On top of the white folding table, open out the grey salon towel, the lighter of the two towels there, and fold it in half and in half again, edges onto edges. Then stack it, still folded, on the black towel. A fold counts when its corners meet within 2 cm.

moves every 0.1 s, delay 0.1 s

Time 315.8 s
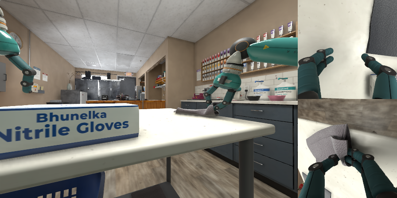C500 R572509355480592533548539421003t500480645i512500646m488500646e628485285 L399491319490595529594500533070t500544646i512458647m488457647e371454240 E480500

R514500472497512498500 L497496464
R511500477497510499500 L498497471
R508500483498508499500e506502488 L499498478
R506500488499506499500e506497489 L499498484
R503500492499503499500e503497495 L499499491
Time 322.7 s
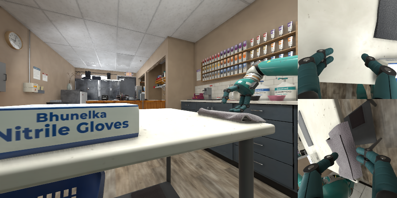C500 R595508367434575495575566504045t500468646i512530647m488530647e620479298 L398489301490595528594501533070t500544646i512458647m488457647e367452222 E480500

R492516507500486504500
R493512503499490502500
R496510501500492501500
R497508500500494501500
R497507500500495501500e487490509
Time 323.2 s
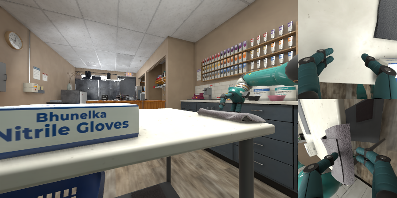C500 R593515370432571480568571520045t500468646i512530647m488530647e605479312 L398489301490595528594501533070t500544646i512458647m488457647e367452221 E480500

hold
R501501501
hold
hold
hold
